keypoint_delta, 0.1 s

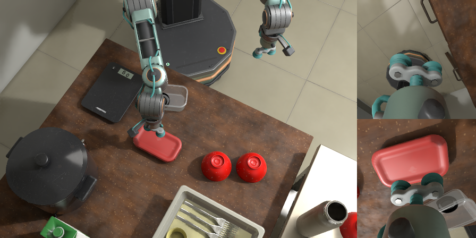R -92 1221 484, -2 100 -4, -87 0 48, 40. L 278 1099 713, 0 100 0, -96 0 -28, 40. Camera 2043, -1 92 39, 100 1 0

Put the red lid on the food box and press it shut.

R500500500500500498500500498 L500500501
